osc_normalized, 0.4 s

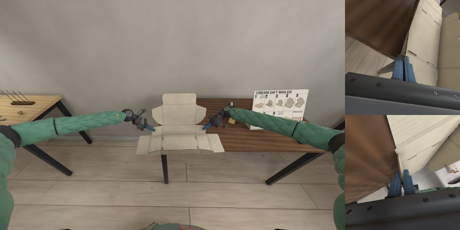R 723 -233 50, -23 78 -58, -95 -6 31, 7. L 706 139 54, -5 -77 -63, -93 -19 31, 2. Base. Head 0 41. Camera 148 0 698, 74 0 -67, 0 -100 0

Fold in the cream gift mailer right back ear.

[0.005, -0.001, -0.002, 0.000, 0.000, 0.000, 0.84, -0.091, -0.034, 0.031, 0.141, 0.003, 0.396, 1.00, 0.000, 0.000, 0.000, 0.000, 0.000]
